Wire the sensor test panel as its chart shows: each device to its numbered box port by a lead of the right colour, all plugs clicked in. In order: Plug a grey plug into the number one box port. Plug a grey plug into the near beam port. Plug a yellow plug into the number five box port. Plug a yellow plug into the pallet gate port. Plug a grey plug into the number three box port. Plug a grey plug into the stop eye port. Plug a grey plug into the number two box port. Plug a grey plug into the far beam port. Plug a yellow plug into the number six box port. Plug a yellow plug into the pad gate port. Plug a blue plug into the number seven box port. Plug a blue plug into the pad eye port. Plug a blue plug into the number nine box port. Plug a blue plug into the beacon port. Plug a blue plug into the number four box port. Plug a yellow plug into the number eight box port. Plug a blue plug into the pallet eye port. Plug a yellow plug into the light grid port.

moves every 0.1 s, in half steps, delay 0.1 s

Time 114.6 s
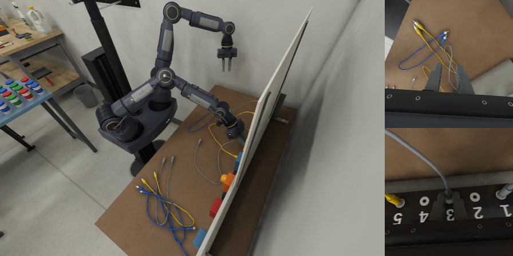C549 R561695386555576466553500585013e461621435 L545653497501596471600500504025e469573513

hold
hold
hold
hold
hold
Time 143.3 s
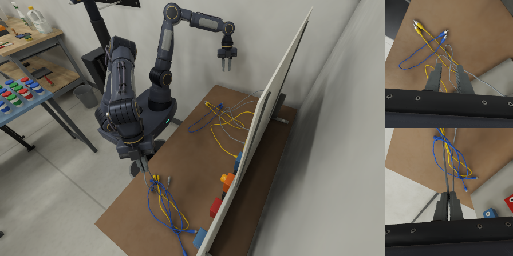C549 R451633323505595469599500515004e427575416 L546653497501595470600500504025e469577520

R499428502496500500500e495498507
R498430499496500498500e497498501
R497432497496500498500
R496424498494500500500
R496418498494500500500
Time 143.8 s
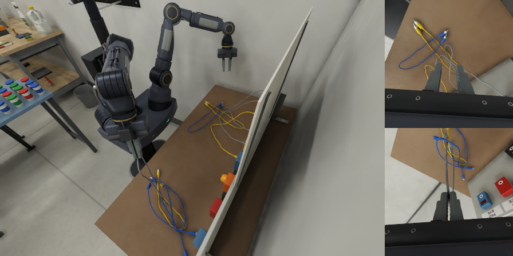C549 R451613323506593464599500515004e425574417 L546653497501595470600500504025e469576520

R496412498494500498500
R496414498496500498500
R496430498496500500500
R496460498
R498520499498500499500
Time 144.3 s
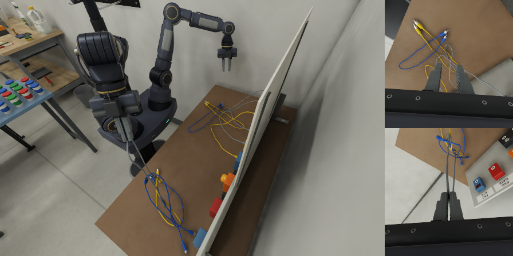C549 R451594323506592460599500515004e423572413 L545653497501595470600500504025e469576520

R498564499e510510528
R496512500e507504509
R496450500
R496488500
R496548498
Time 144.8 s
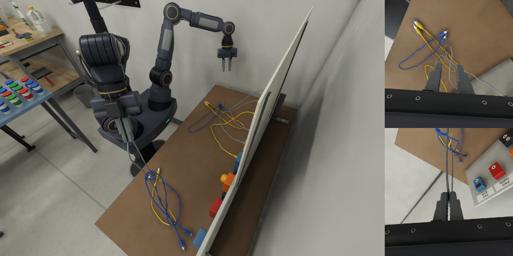C549 R451595323506591460599500515004e423572414 L546653497501595470600500504025e469576520

R498512499
R497444501
R494442500
hold
hold
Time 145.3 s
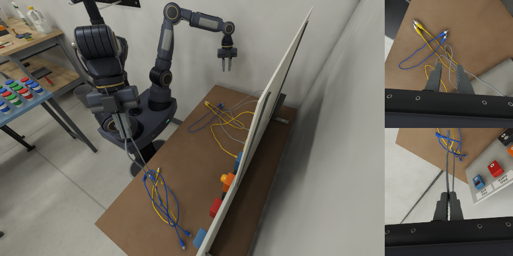C549 R451592323506591460599500515004e422571413 L545653497501595470600500504025e469576520

hold
hold
hold
hold
hold
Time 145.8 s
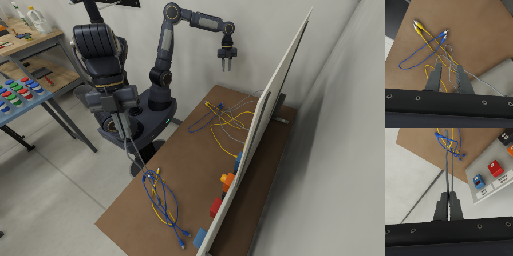C549 R451592323506591460599500515004e422571413 L546653497501595470600500504025e469576520

hold
R499474502
R499450502
R497452501
R496466500
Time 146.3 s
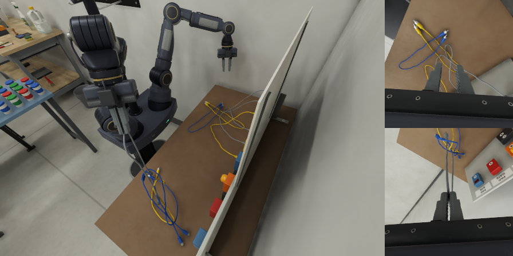C549 R452585323506591460599500515004e422570409 L546653497501595470600500504025e469576520

R498480499
hold
hold
R496500500
hold
